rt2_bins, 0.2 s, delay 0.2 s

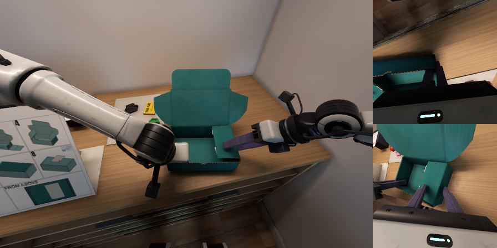R 413 -160 83, 28 52 -81, 20 -85 -48, 56. L 384 61 33, 34 1 -94, -3 100 0, 9. Base. Head 0 49. Camera 148 0 496, 66 0 -75, 0 -100 0

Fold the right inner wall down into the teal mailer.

0 129 130 120 102 126 119 144 128 128 128 128 128 128 255 128 128 128 128 128
